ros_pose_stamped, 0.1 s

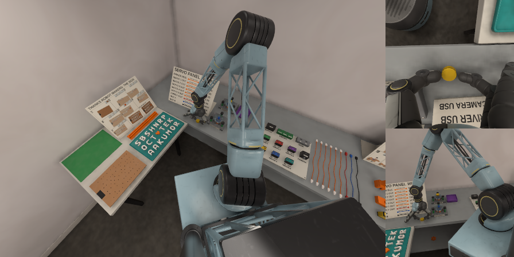R 644 -14 11, 1 -1 -100, 78 62 0, 35, tips 0 -30 158, 30 123 158, 0 28 160, -30 125 157. Base. Camera 9 187 872, 54 -13 -83, -24 -97 0
pose: {position: {x: 0.6437, y: -0.0140, z: 0.0109}, orientation: {x: 0.435, y: 0.900, z: -0.001, w: 0.005}}
gripper: {position: 0.0355}
thumb: {thumb_x: 0.0000, thumb_y: -0.0303, thumb_z: 0.1579}
index: {index_x: 0.0303, index_y: 0.1233, index_z: 0.1583}
middle: {middle_x: 0.0000, middle_y: 0.0285, middle_z: 0.1595}
ring: {ring_x: -0.0303, ring_y: 0.1249, ring_z: 0.1569}
base: {forward: 0.0000, left: 0.0000, turn_left: 0.000}

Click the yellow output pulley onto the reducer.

pose: {position: {x: 0.6435, y: -0.0140, z: 0.0109}, orientation: {x: 0.435, y: 0.900, z: -0.001, w: 0.005}}
gripper: {position: 0.0339}
thumb: {thumb_x: 0.0000, thumb_y: -0.0287, thumb_z: 0.1578}
index: {index_x: 0.0303, index_y: 0.1259, index_z: 0.1558}
middle: {middle_x: 0.0000, middle_y: 0.0270, middle_z: 0.1600}
ring: {ring_x: -0.0303, ring_y: 0.1248, ring_z: 0.1572}
